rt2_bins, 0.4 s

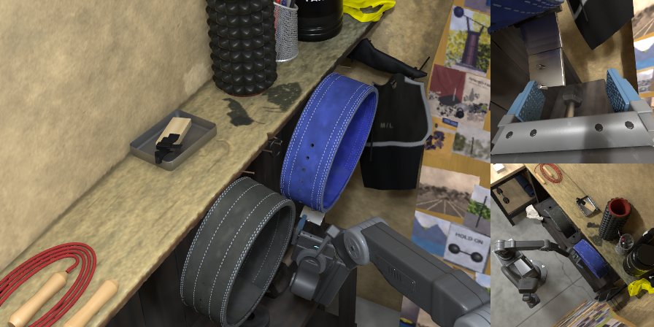R 489 -409 722, 22 -98 -2, -94 -21 -28, 92. Camera -121 852 2031, 43 -66 -62, -86 -50 -6

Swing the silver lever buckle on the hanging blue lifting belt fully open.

0 129 87 126 141 130 146 5
